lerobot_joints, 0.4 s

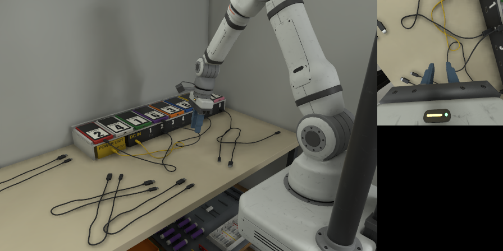R joints 4 27 117 18 34 -90, 537 6 95, 6 17 -98, 95 -33 0, 28. Torso joints 544. Base. Camera -250 708 600, 69 -58 -43, -65 -76 0
{"j1.pos": 4.0, "j2.pos": 27.2, "j3.pos": 116.9, "j4.pos": 18.0, "j5.pos": 34.3, "j6.pos": -89.8, "grip.pos": 25, "t1.pos": 543.7, "forward.pos": 0.0, "left.pos": 0.0, "turn_left.pos": 0.0}

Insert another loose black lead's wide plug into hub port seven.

{"j1.pos": 5.1, "j2.pos": 24.8, "j3.pos": 121.3, "j4.pos": 17.3, "j5.pos": 35.6, "j6.pos": -107.1, "grip.pos": 25, "t1.pos": 543.7, "forward.pos": 0.0, "left.pos": 0.0, "turn_left.pos": 0.0}
